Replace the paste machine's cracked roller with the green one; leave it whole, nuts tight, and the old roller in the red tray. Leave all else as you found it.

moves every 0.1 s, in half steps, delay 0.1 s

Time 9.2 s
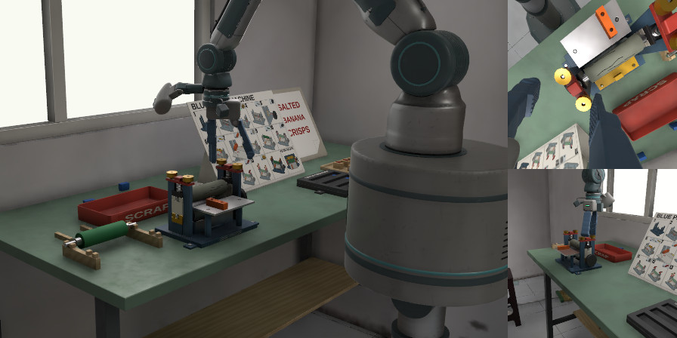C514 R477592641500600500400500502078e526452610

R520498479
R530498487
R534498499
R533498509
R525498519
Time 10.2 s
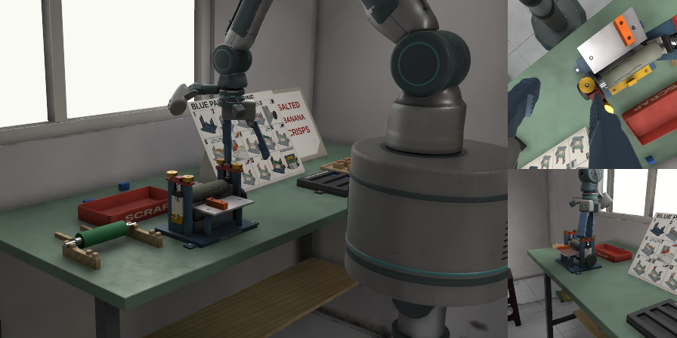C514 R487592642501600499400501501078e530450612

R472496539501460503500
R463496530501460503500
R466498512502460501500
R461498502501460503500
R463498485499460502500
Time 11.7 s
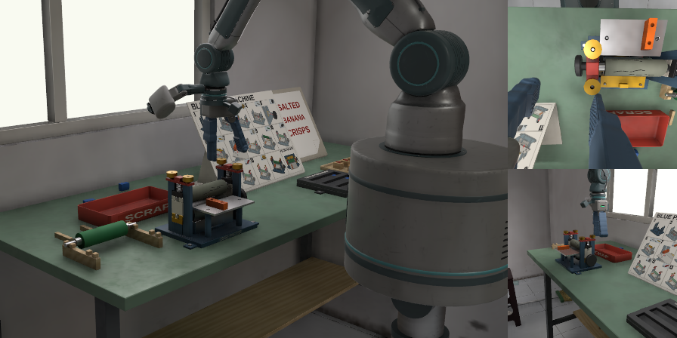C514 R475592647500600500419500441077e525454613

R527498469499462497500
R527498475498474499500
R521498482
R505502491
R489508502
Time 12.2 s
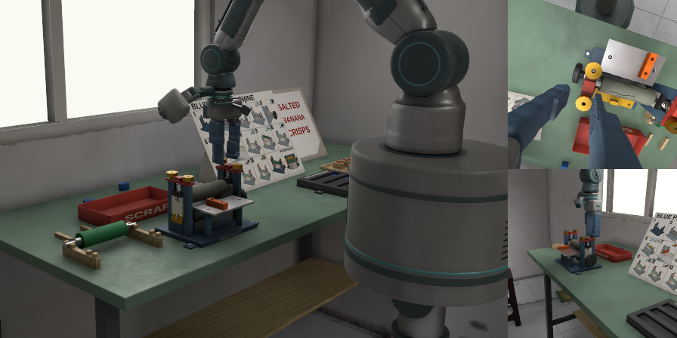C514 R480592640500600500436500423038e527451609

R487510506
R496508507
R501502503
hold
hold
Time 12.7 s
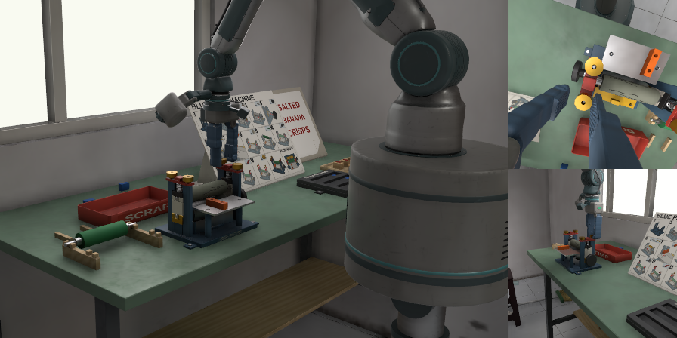C514 R478595641501600500436500423038e525453611

R503498499500500500495
hold
R502498501
hold
R502498501502500501485
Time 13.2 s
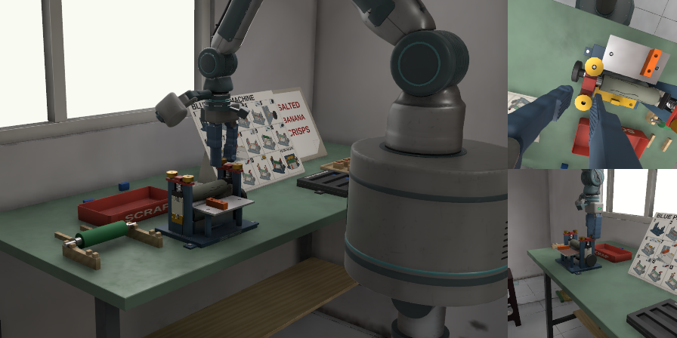C514 R478595641501600500436500423033e525453611

R503498499
hold
hold
R501490498
R501478498
R501468498
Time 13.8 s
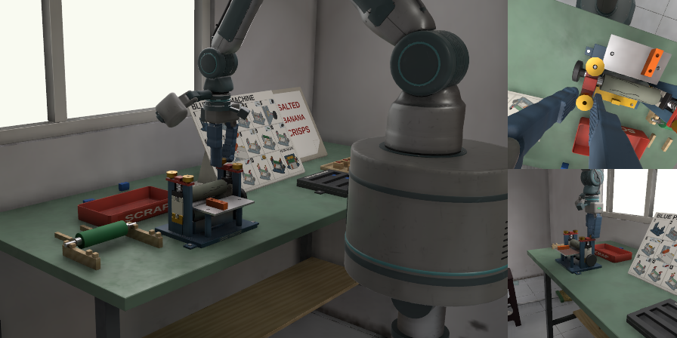C514 R478594642500600500436501423024e525453610

R503466499
R503472499
hold
hold
hold
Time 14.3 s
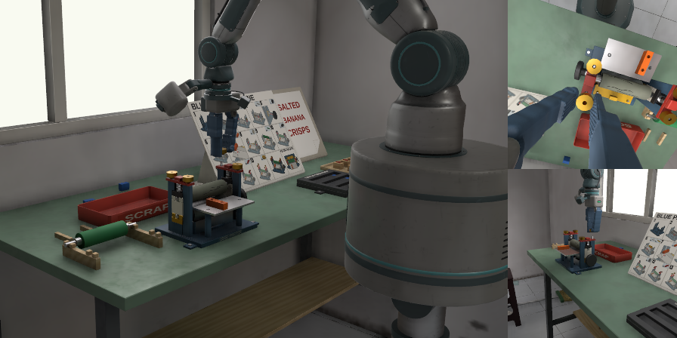C514 R478588641500600500436500423024e528449608

hold
R512492515
R525492532497500501500
R542500557
R553514573497500501500
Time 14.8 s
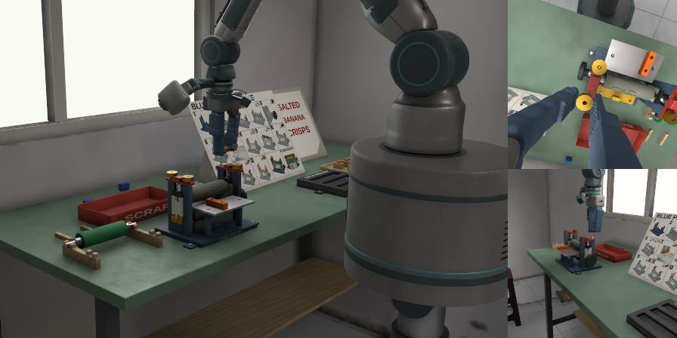C514 R480587644500600500436500423024e529449610

R558532579497500501500
R559548575497500501500
R555560569499500502500
R552566566499500502500
R548570563499500502500
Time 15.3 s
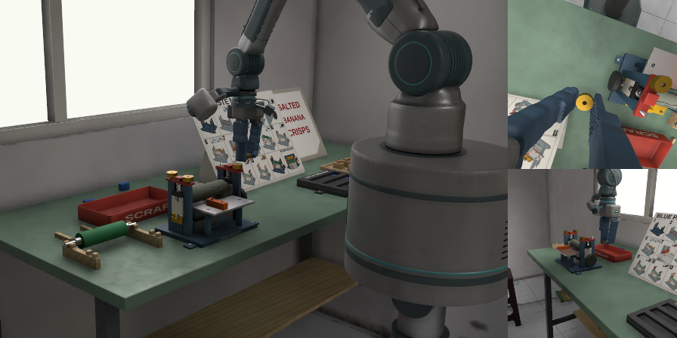C514 R494597663498600497436496423024e534456625

R549574561499500504500
R545576560499500504500
R544576557
R536572548499500502500
R530566536
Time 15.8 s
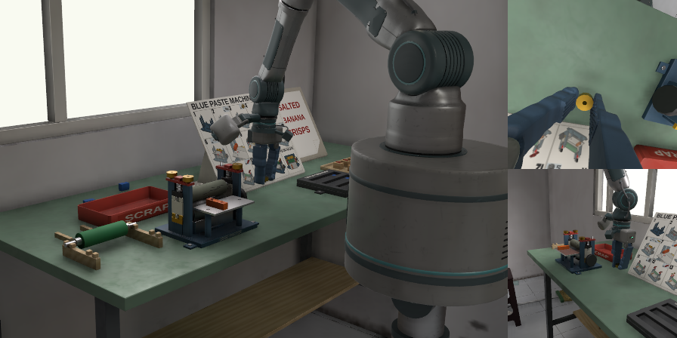C514 R507617680496600494436493423024e538472642

R519550519
R507534504
R500518500
R499510497500500500514
R501504498500500500508
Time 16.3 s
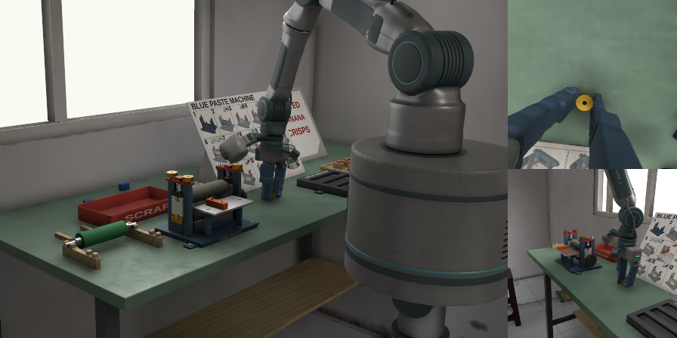C514 R511630685495600494436492423024e539483649

hold
hold
hold
hold
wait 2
R498480493
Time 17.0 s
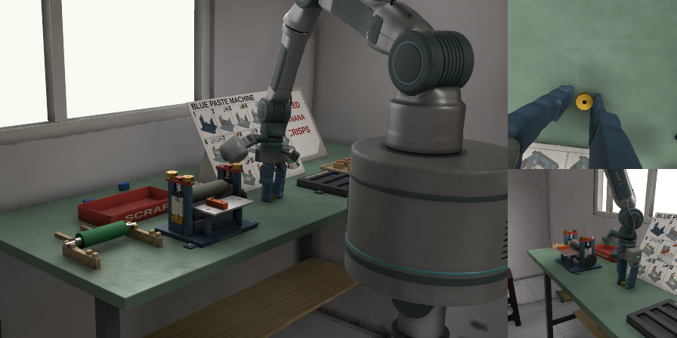C514 R511630685495600494436492423033e539484649

R495460490
R488434479
R482420466503500499500
R473412449
R467414436503500497540
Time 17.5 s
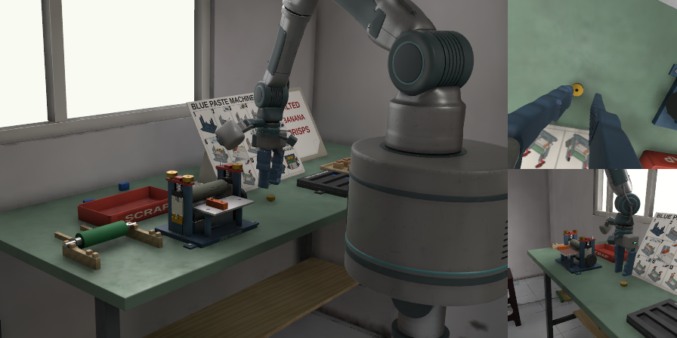C514 R508617681496600495436494423033e539473644

R462418430501500496540
R459422427501500496540
R458426425501500496524
R457430420503500497500
R457436416
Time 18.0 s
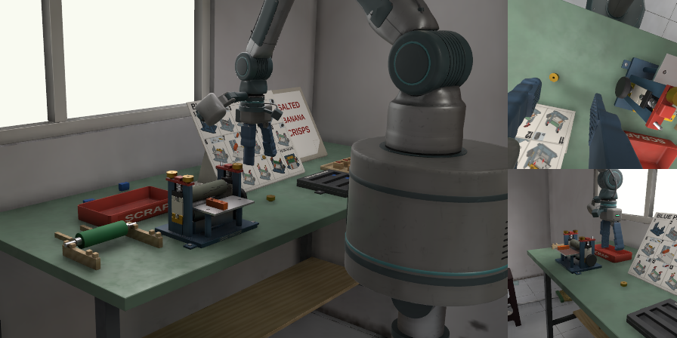C514 R497597662499600498436497423078e536456626

R455446415501500498500
R457470422501500498500
R464492433
R476512454500500500500
R487518475
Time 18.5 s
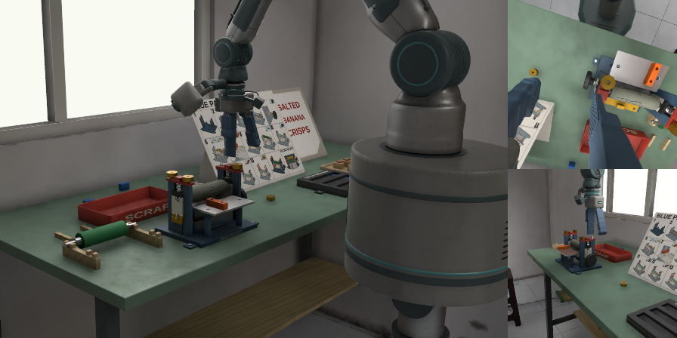C514 R486589643500600500436500423078e532447611

R497518490
R501510498
hold
R503498499
hold
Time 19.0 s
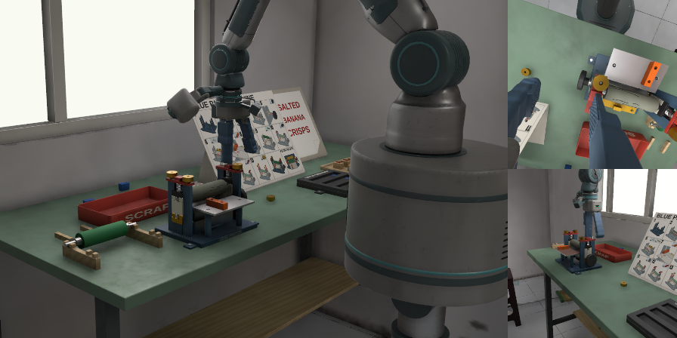C514 R485592641500600500436500423078e529449610

hold
R501498485500498500500
R501498471
R507498467
R514496471
R524498472
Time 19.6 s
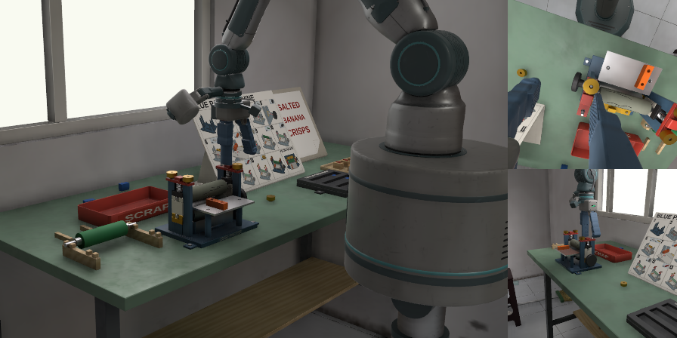C514 R485592637499600501436500423078e529448608

R527498475
R525498481
R525498483
R526498486
R529498489
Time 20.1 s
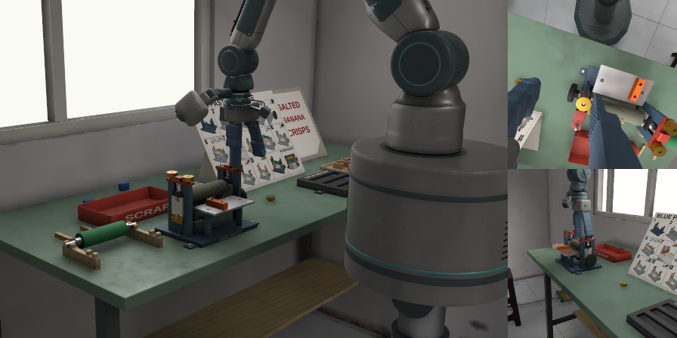C514 R491592631500600500436500423078e531446606

R529498501
R529498514
R519498525
R511498531
R500498532
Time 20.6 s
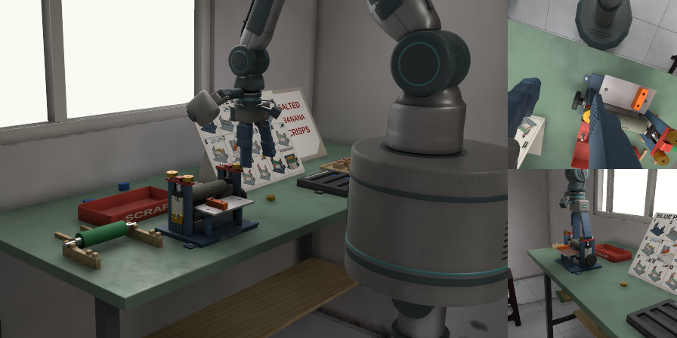C514 R498592632500600499437500423078e534444607

R490498537502500501500
R480498533
R479498525
R474498521
R468500514
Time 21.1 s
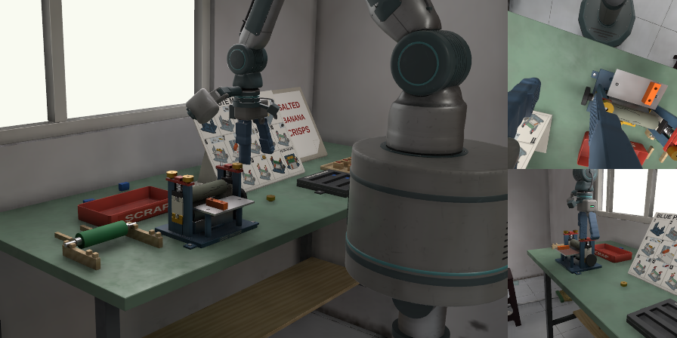C514 R496592640501600499437500422078e534446611

R466502506
R470502500
R475498494
R474498483
R479498474
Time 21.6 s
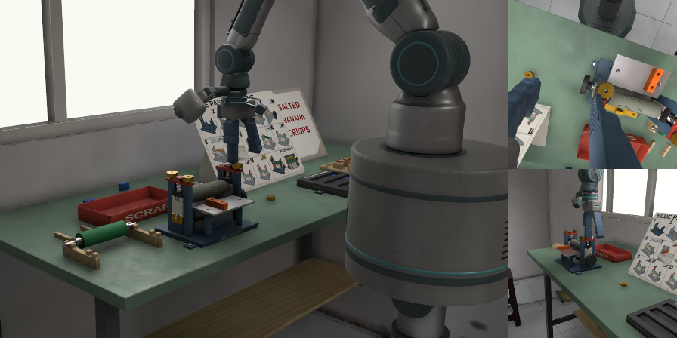C514 R488592642501600500437500422078e531449611

R489498471
R501496471
R513496473
R524498474
R527498477
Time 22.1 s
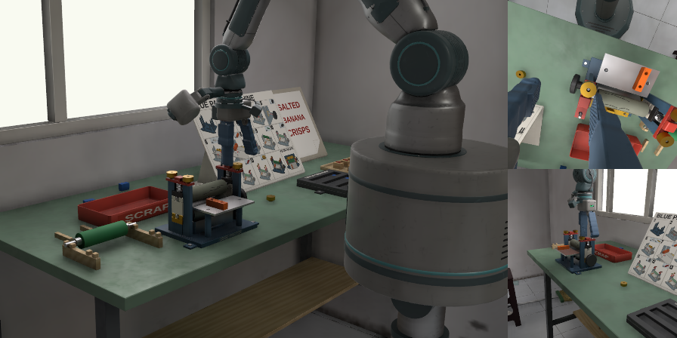C514 R486592635500600500437500423078e529448607

R525498481
R525498483
R527498484
R529496489
R529496501
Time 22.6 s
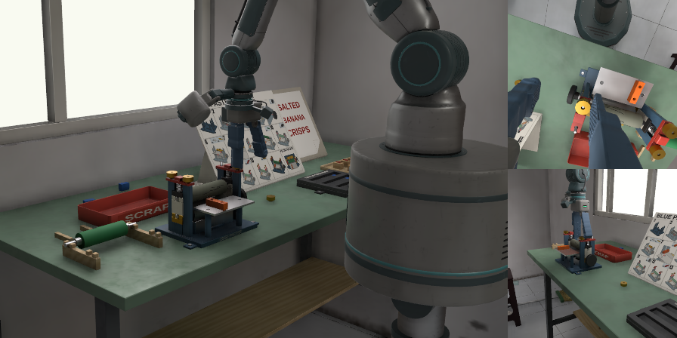C514 R492592630500600500437500423078e531445605

R529498514
R521498526
R511498531
R500498532
R488498534
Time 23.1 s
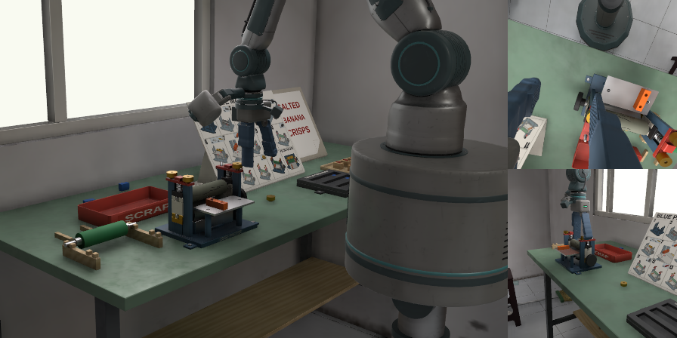C514 R498592634501600499437500422078e534444608

R480498533
R479498525
R476498519
R468498512
R464498507
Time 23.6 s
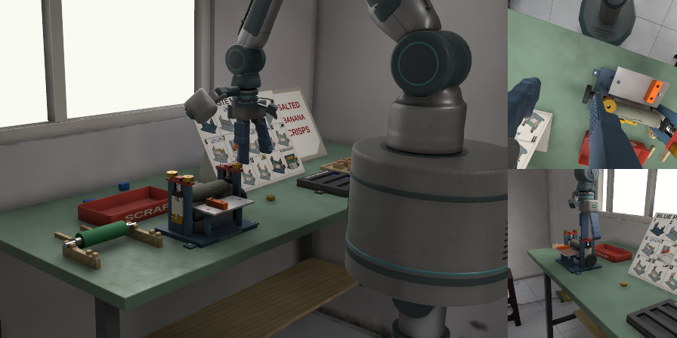C514 R494592641501600499437500422078e533447611

R466500499
R473498491
R474498483
R481498475
R489498471
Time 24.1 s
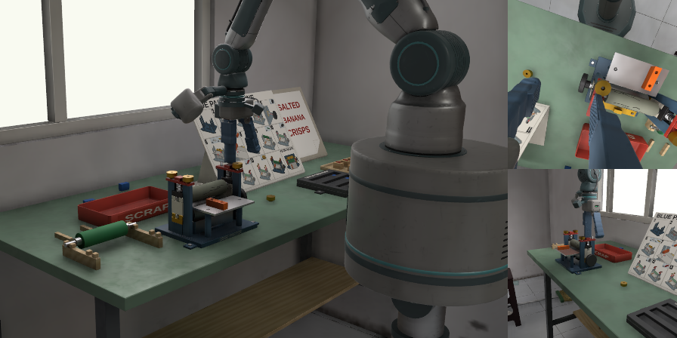C514 R486592641501600500437500423078e530449610

R500498470
R512498470
R524498474
R529498478
R528498480
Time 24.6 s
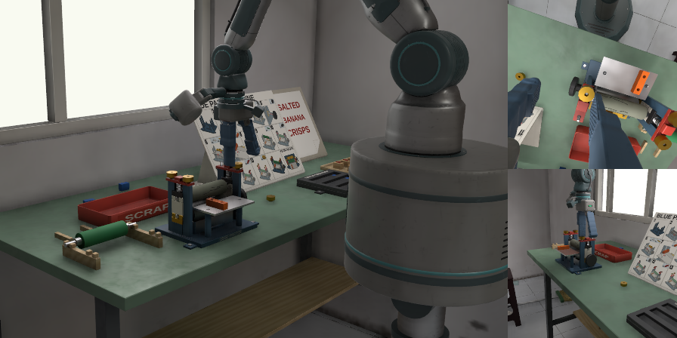C514 R488592634500600500437500423078e529447607

R525498481
R527498484
R527498490
R529498501
R529498514
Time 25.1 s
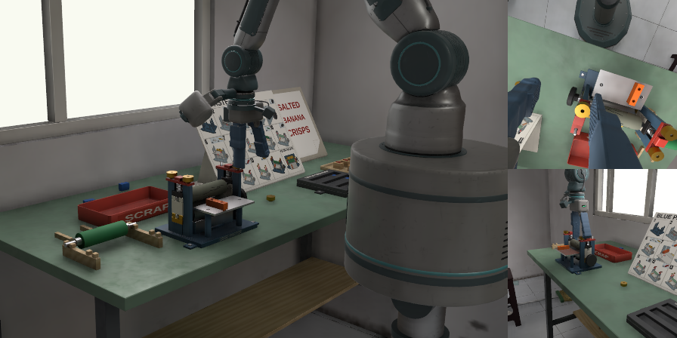C514 R494592630500600500437500422078e532445605

R521498526
R512498532
R500498532
R488498534
R481498532
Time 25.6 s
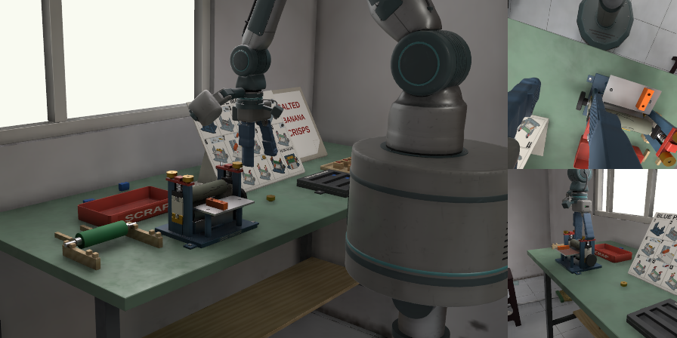C514 R498592636501600499437500422078e534445609

R482498523
R476496519
R468498514
R464498507
R467498497
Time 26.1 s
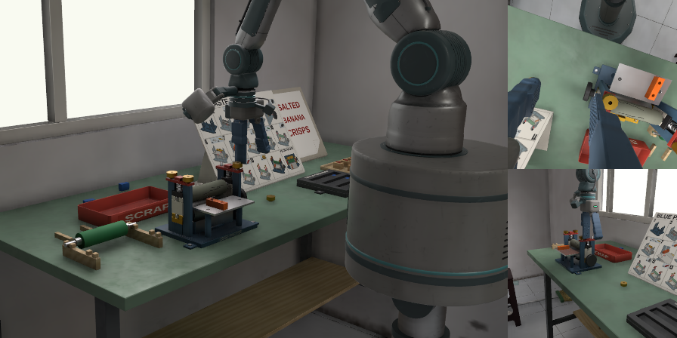C514 R492592642501600499437500422078e533447611

R473496491
R474496483
R479498474
R487498470500500500460
R500498470
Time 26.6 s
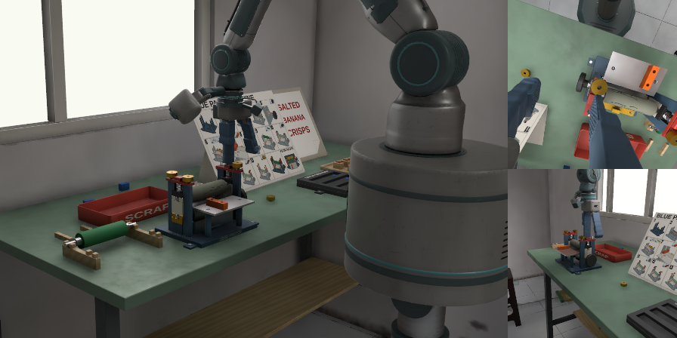C514 R486592639500600500437500422078e529449610

R512498470
R524498472
R529498476
R527498482
R523498482
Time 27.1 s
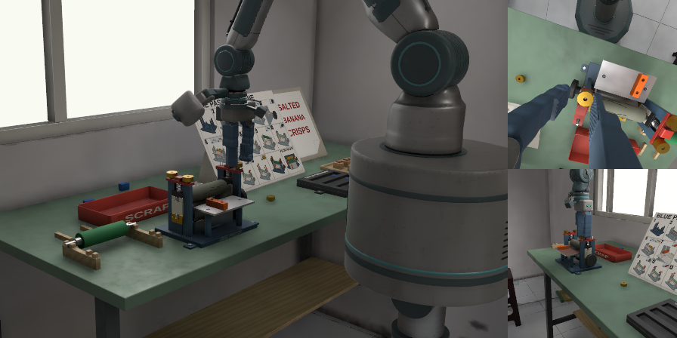C514 R489592633500600500437500422038e530447606

R515498488
R508498494
hold
hold
R490502503
R483508507
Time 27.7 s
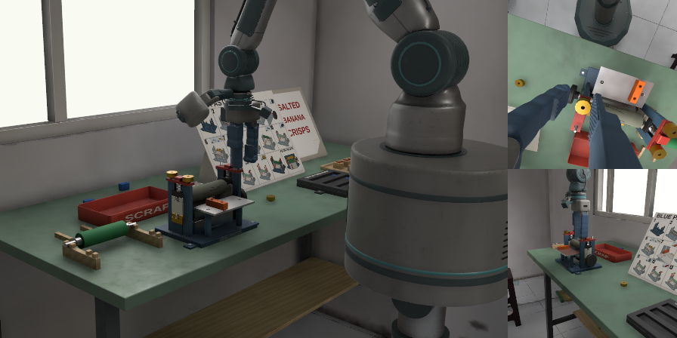C514 R491592631501600500437500422038e531445606

R485510506
R496508505
R501502503
hold
hold
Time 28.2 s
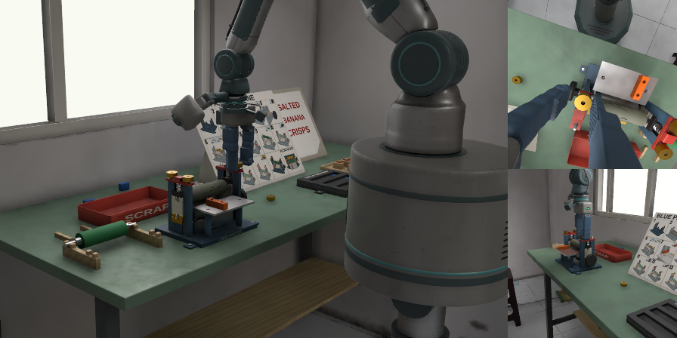C514 R489595632501600500437500422038e529448607

R503498499499500502495
R504498501
hold
hold
hold
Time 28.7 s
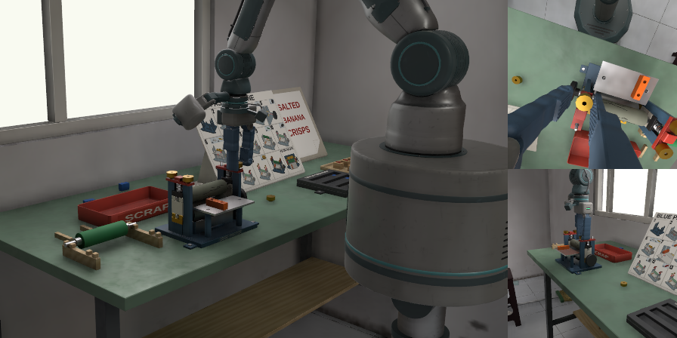C514 R489595633500600500437500422033e529448607

R501498498502500501485
hold
R501498498500500500500
hold
R501490498
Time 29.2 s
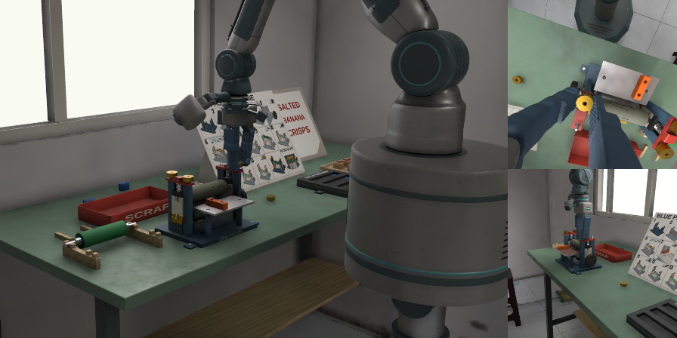C514 R489595633500600500437500423023e529448607

R501478498
R501466498
R501454498
R503462497
R501486498
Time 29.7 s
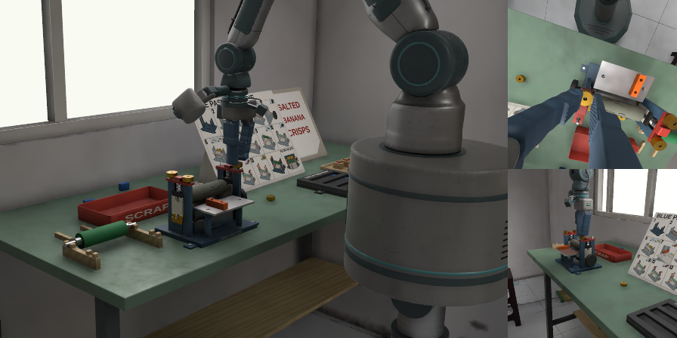C514 R489590633500600500437500422018e532445605

hold
hold
hold
R497498514500500500540
R490500528500500500540
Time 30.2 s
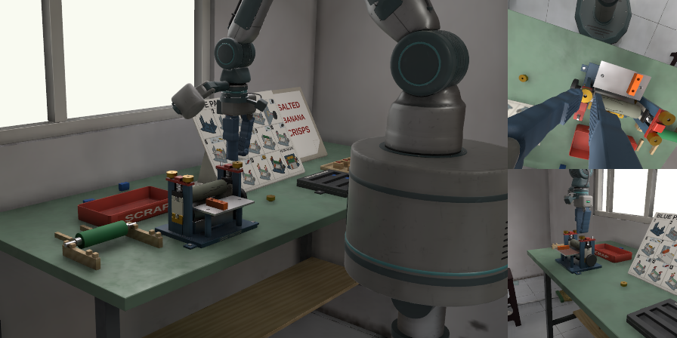C514 R489588633500600500437500422018e532444605

R485502539500500500540
R485504539500500500540
R491510527500500500540
R499516510502500501520
R503514499
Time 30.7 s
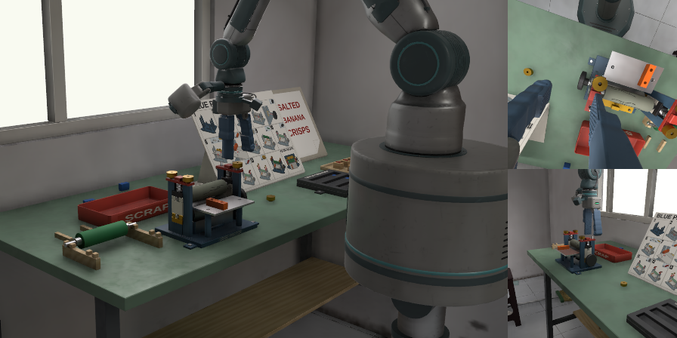C514 R485590641500600499437500422074e530448610

R502508494
R499502485
R501500473
R506498468
R514496471
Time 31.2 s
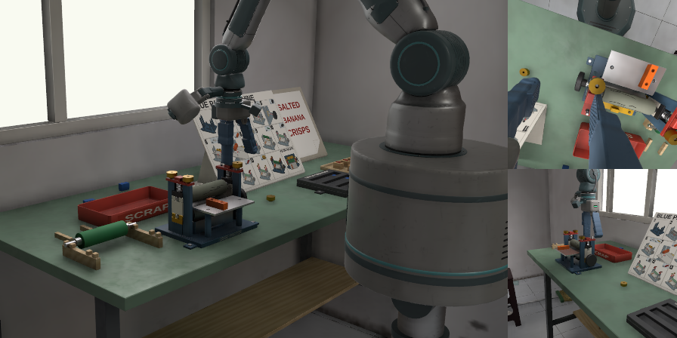C514 R485592639500600500437500422078e529449609

R524498472
R529498476
R528496480
R527498482
R526498486
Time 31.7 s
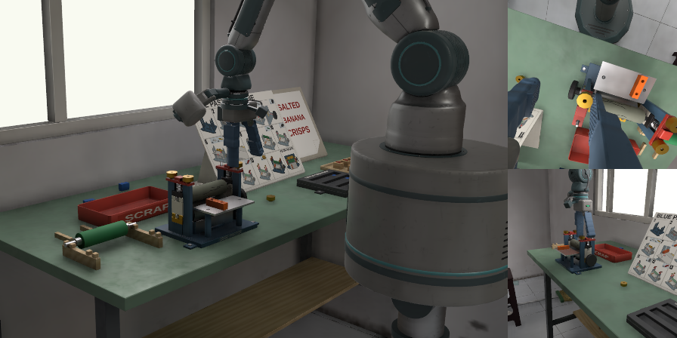C514 R490592632500600500437500422078e531446606

R529498491
R529498501
R529498514
R519498524
R512498527
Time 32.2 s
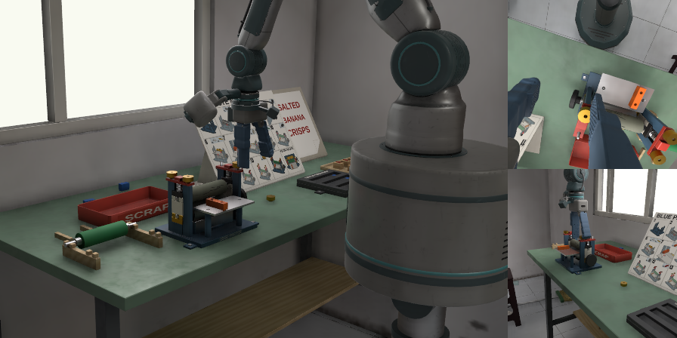C514 R496592631500600500437500422078e533444606

R500498530
R491498533
R483498530
R484498522
R475498517
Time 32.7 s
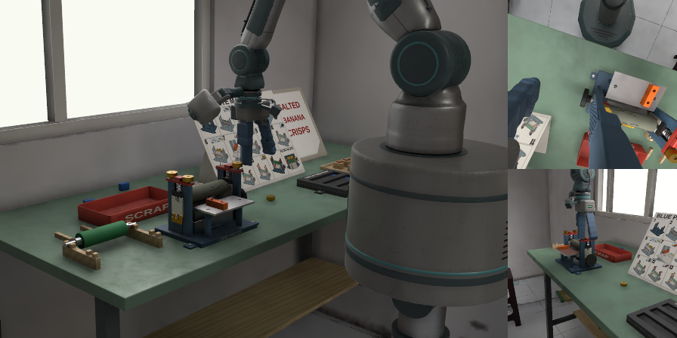C514 R497592639501600500437500422078e534445610

R471498509
R467498504
R469500498
R473498493
R476498483
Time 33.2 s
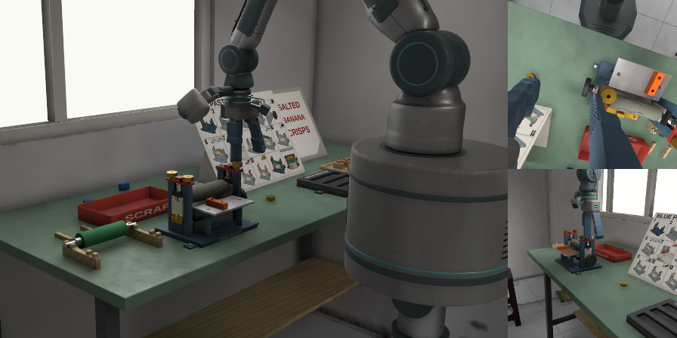C514 R490592642500600500437501422078e531448611

R481498475
R489498471500500500460
R501498471
R514498471
R524498474
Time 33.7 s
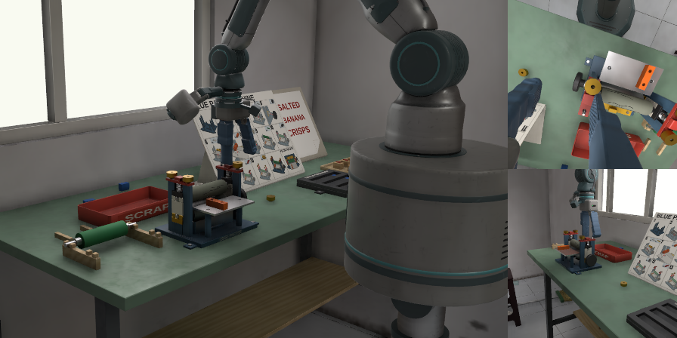C514 R485592637500600501437501422069e529448608

R528498480
R525498481
R523498482
R517498489
hold
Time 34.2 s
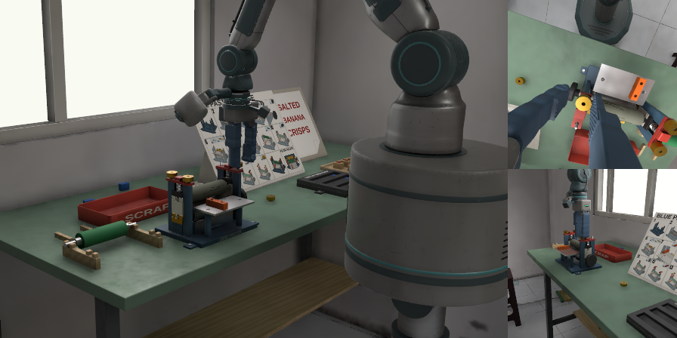C514 R491592631500600501437500422038e531445606

R503498499
hold
R500498500
R491502501
R484508505
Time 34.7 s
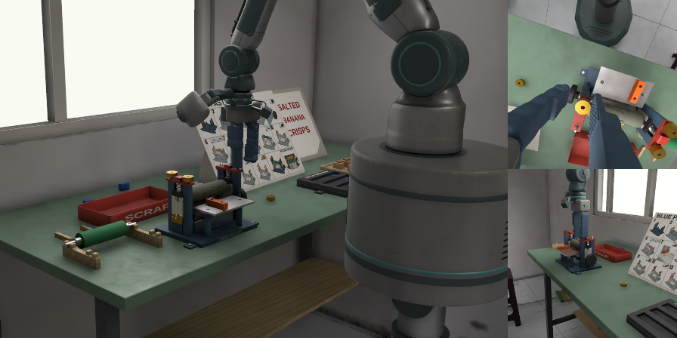C514 R491592631500600500437501422038e531445605

R487510506
R496508507
R501502504
hold
hold
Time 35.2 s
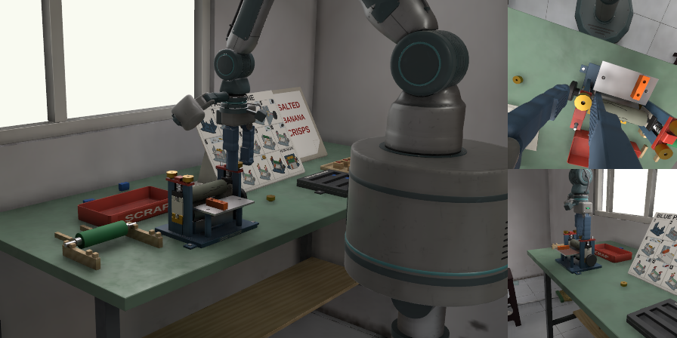C514 R489594633501600500437501422038e529448607

R503498499500500500495
hold
hold
R502498501
R502498501500500500485
hold
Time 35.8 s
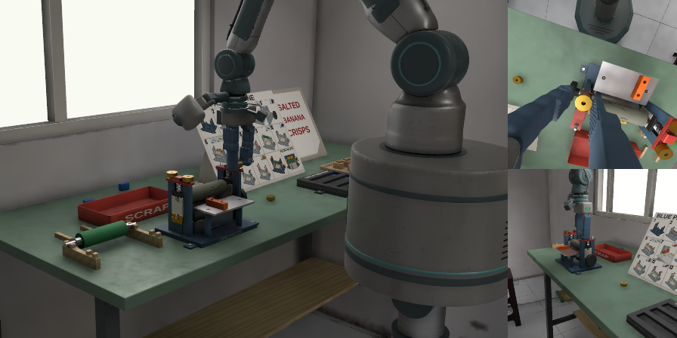C514 R489594633501600500437501422033e529448607

hold
hold
R503492497
R503480497
R501468498
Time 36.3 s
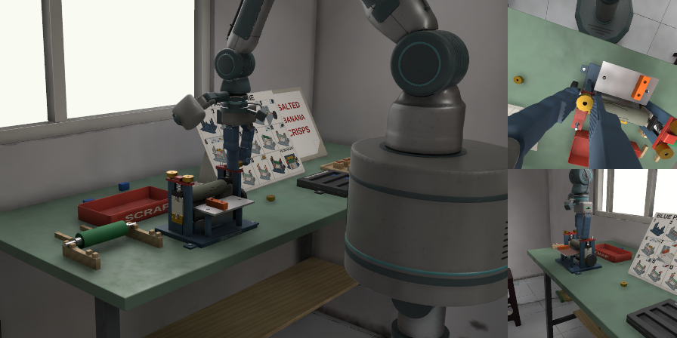C514 R489594633501600500437501422023e529448607

R501464498
R503472499
R502486501
hold
hold
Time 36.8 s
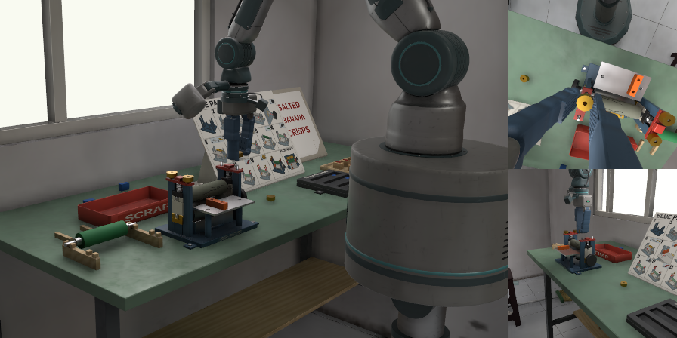C514 R489588633500600500437500422023e532444605

hold
R515492511499500502500
R531492525
R554500546497500501500
R566514560497502501500
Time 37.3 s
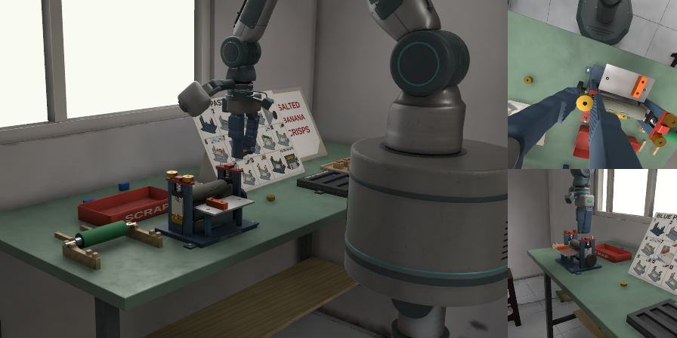C514 R493587636500600500437499422023e534443606

R572532567497502501500
R571548564499500502500
R566560560499500502500
R563566557499500502500
R560570554497500501500
